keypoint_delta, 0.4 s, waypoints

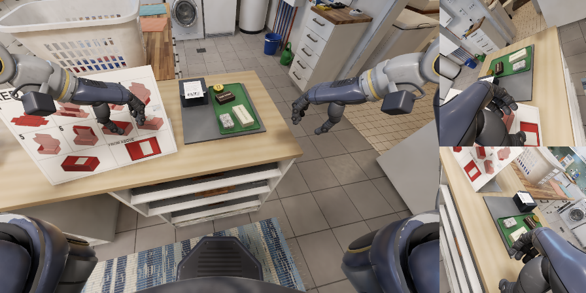R 228 312 293, 0 100 0, -75 0 66, 42, tips 15 19 124, 21 76 125, 4 75 125, -13 75 121, -27 78 109. L -233 312 291, 0 100 0, -74 0 -67, 36, tips 15 -21 124, 21 -72 125, 4 -73 125, -12 -74 121, -28 -75 109. Base. Head 0 54. Camera 1424, 0 81 58, 100 0 0

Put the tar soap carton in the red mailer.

R499500500504500497498500502t500500500i500500500r500500500l500500500 L499500500504500502498500496t500500501i500500500m500500500r500500500l500501500 B516417490
